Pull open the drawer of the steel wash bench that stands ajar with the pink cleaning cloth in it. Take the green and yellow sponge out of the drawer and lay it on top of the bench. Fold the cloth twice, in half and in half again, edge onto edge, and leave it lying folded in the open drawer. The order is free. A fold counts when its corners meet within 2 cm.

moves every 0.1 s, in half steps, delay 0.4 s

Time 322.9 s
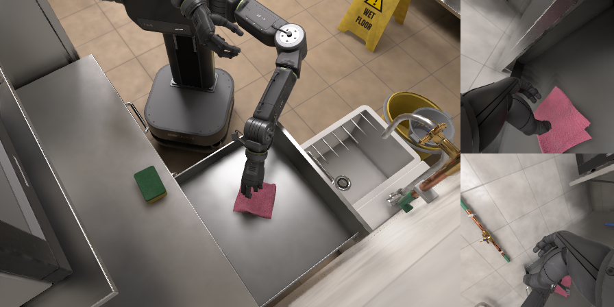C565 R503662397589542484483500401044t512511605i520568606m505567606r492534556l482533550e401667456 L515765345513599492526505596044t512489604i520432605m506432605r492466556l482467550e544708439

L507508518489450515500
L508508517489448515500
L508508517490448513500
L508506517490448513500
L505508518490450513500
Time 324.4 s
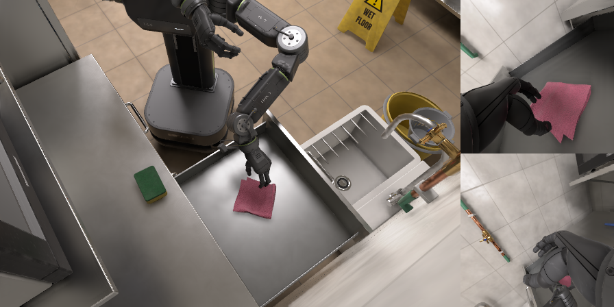C565 R503662397589542484483500402044t512511605i520568606m505567606r492534556l482533550e401666456 L520771353500597476429516569045t512490604i520432605m506432605r492466556l482467550e546711441

L498534504500498500500
L499520502
hold
L499500502
hold
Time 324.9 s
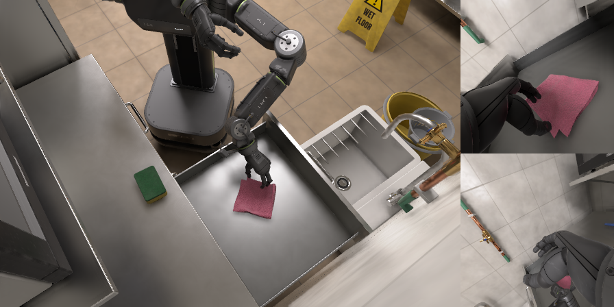C565 R503662397589542484483500401044t512511605i520568606m505567606r492534556l482533550e401667456 L521778354500597474421515560045t512490604i520432605m506432605r492466556l482467550e544714439

hold
hold
hold
L498498499
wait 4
L501500503499500502500
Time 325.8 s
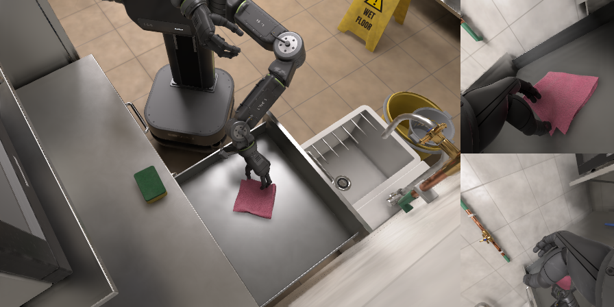C565 R503662397589542484483500401044t512511605i520568606m505567606r492534556l482533550e401667456 L521780354500597475421515560045t512490604i520432605m506432605r492466556l482467550e544715439

L500504504501500503500
L500506504
L500508504501500503500
L498506504
L499504502
L499504502
hold
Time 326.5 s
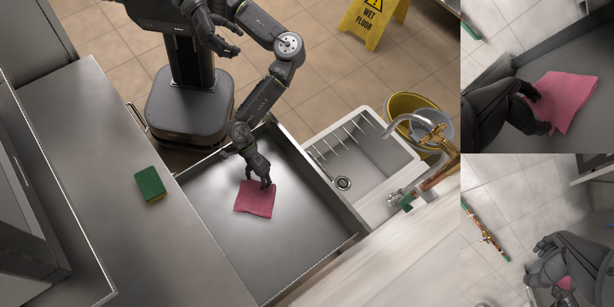C565 R503662397589542484483500401044t512511605i520568606m505567606r492534556l482533550e401667456 L521780354499597475421514560045t512490604i520432605m506432605r492466556l482467550e544715439

hold
L499502502
hold
L497504501
hold
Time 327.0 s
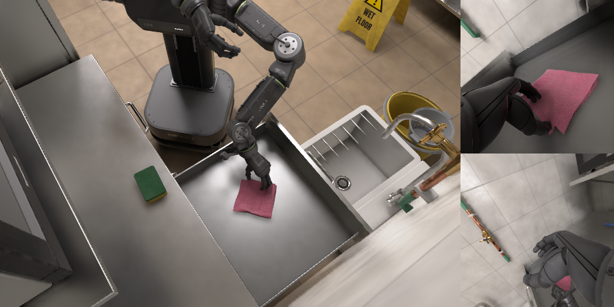C565 R503662397589542484483500401044t512511605i520568606m505567606r492534556l482533550e401667456 L521782354498597475421513560045t512490604i520432605m506432605r492466556l482467550e544716439

L499498502
L499498502t500501501
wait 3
Lt500501500
L497500501500500500500
L499502502501500503500
L499502502502500505500
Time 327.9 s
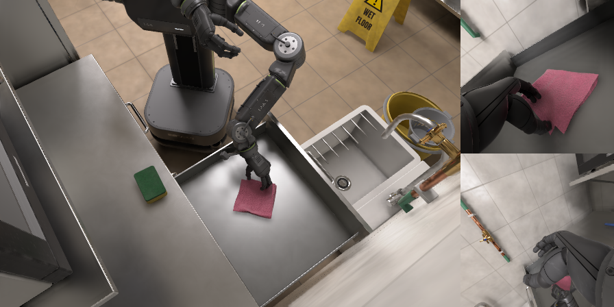C565 R503662397589542484483500401044t512511605i520568606m505567606r492534556l482533550e401667456 L521782355498597475421513560045t513489605i520432605m506432605r492466556l482467550e544716439

hold
Lt500502499
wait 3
L499500502502500501500
hold
L500500500501500503500
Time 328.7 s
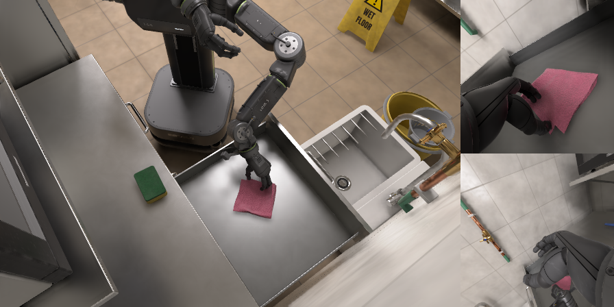C565 R503662397589542484483500401044t512511605i520568606m505567606r492534556l482533550e401667456 L521782355495597476421511560045t513490604i520432605m506431605r492466556l482467550e544716439

Lt499501501
L499500502
Lm499500500
hold
hold
L499502502502500501500
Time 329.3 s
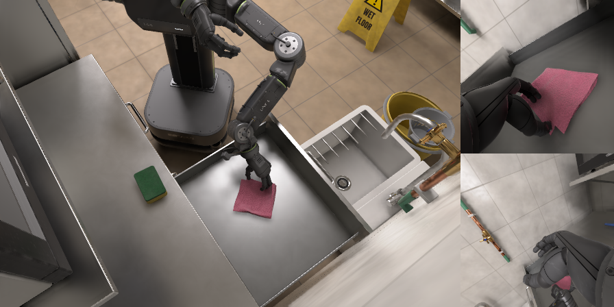C565 R503662397589542484483500401044t512511605i520568606m505567606r492534556l482533550e401667456 L521782354494597477421509560046t513490604i520432605m506432605r492466556l482467550e544716439

L500502500503500503500t499503500i500498500m500498500
Lm500497500
L503502499t499505500i500497500m500496500
L504502500502498501500t500506500i500497500m500495501
L505502498t500506500i500497500m501494501
L505502498502498501500t500507499i500497500m501493500
